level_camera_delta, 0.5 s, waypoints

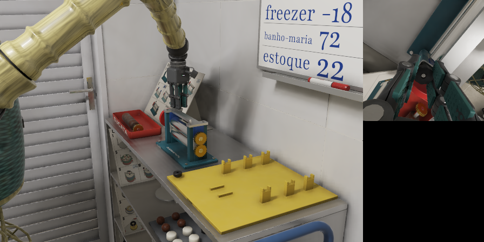R -17 371 1414, 0 100 0, -71 0 -70, 23. Base. Camera 546, -1 30 95, 100 2 0

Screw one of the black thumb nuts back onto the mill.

R501500498499500499521 B501500500
